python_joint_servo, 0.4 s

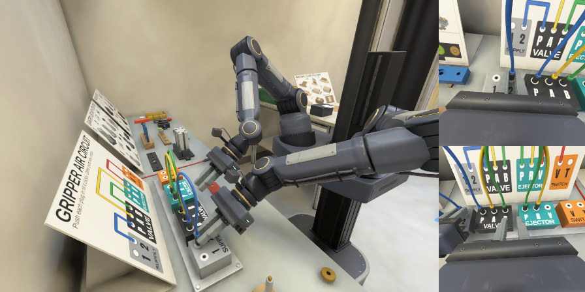R joints -17 54 13 100 59 -47 120, 609 -1 106, 80 0 -59, 1 -100 2, 20. L joints 27 64 44 99 30 -51 104, 670 149 74, 87 0 -50, 0 -100 0, 12. Torso joints 495. Base. Camera 772 477 468, -40 -81 -42, -89 45 -4
right.servo_j([-0.294, 0.943, 0.235, 1.745, 1.028, -0.812, 2.088])
right.gripper.move(0.020)
left.servo_j([0.472, 1.123, 0.773, 1.728, 0.516, -0.882, 1.815])
left.gripper.move(0.012)
torso.move(0.495)
base.move(0.000, 0.000, 0.000)

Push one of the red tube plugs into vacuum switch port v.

right.servo_j([-0.294, 0.944, 0.234, 1.742, 1.030, -0.810, 2.085])
left.servo_j([0.475, 1.153, 0.761, 1.715, 0.492, -0.882, 1.824])
left.gripper.move(0.000)
